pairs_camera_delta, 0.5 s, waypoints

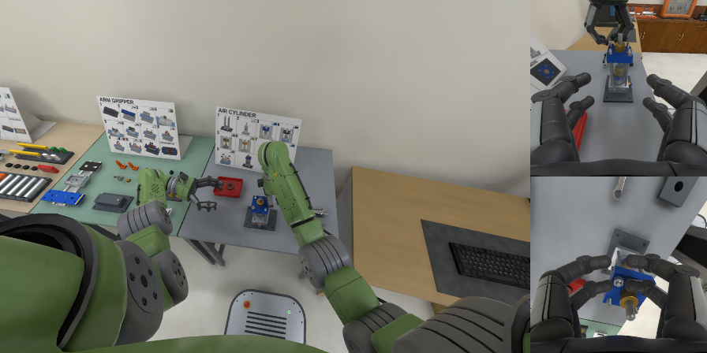R 27 85 772, 1 59 81, 22 79 -57, 15, tips 18 -16 131, 18 15 131, -18 16 131, -18 -16 130. L -193 77 767, 96 26 13, -14 80 -58, 72, tips 18 44 147, 18 -44 147, -18 -43 147, -18 44 146. Base. Camera 826, 0 -59 -81

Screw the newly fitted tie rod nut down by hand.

R: position x=-10 y=-10 z=+7 rotation rx=+0.1 ry=-30.7 rz=-41.7 thumb thumb_x=+0 thumb_y=+0 thumb_z=+0 index index_x=+0 index_y=+0 index_z=+0 middle middle_x=+0 middle_y=+1 middle_z=+0 ring ring_x=+0 ring_y=-1 ring_z=+0 | L: position x=+0 y=+0 z=+0 grip=-1 thumb thumb_x=+0 thumb_y=+0 thumb_z=+0 index index_x=+0 index_y=+0 index_z=+0 middle middle_x=+0 middle_y=+0 middle_z=+0 ring ring_x=+0 ring_y=+0 ring_z=+1 | base forward=+0 left=+0 turn_left=+0.0
